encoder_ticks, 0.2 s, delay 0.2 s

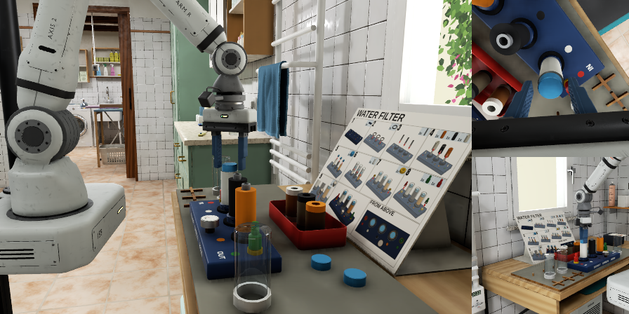R joints -5 9 127 0 44 -58, 442 33 151, 0 0 -100, -89 46 0, 49. Torso joints 455. Base. Camera 422 -761 309, 4 98 -18, 100 -4 0
1993,2149,3494,2050,2548,1392,49,455,0,0,2048

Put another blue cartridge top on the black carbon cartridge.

1993,2130,3481,2050,2580,1403,49,455,0,0,2048
